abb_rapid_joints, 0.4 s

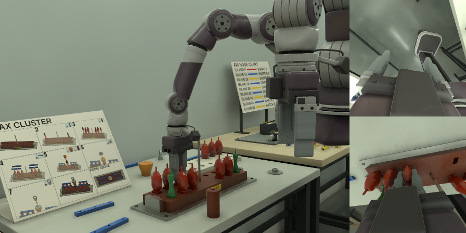R joints -13 40 33 83 0 23 54, 452 -98 900, 0 0 -100, -66 -75 0, 24. L joints 51 0 24 120 1 36 -52, 239 409 1093, 1 -1 -100, 0 -100 1, 94. Torso joints 804. Base. Camera 425 1041 1222, 3 -99 -12, -100 -3 -3
T_ROB_R: MoveAbsJ [-12.8,40.4,33.3,83.3,0.4,22.9,53.8], vmax, fine, tool0;
T_ROB_R: g_MoveTo 23.9;
T_ROB_L: MoveAbsJ [51.3,0.4,24.0,120.0,1.0,35.7,-52.2], vmax, fine, tool0;
T_ROB_L: g_MoveTo 94.0;
Set_torso [803.9];
Set_base [0.0,0.0,0.0];

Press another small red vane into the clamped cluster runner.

T_ROB_R: MoveAbsJ [-12.8,41.1,33.4,82.9,0.6,22.8,53.6], vmax, fine, tool0;
T_ROB_R: g_MoveTo 36.9;
T_ROB_L: MoveAbsJ [51.3,0.3,23.9,120.1,1.0,35.8,-52.2], vmax, fine, tool0;
